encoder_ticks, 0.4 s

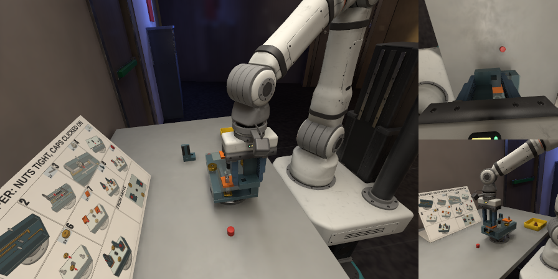R joints -28 -5 126 0 59 118, 358 160 147, -1 0 -100, 100 0 -1, 50. Torso joints 380. Base. Camera 481 508 474, -9 -86 -51, -99 14 -6
1729,1993,3485,2052,2715,3389,50,380,0,0,2048

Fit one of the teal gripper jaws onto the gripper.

1833,2000,3467,2047,2729,3289,40,380,0,0,2048
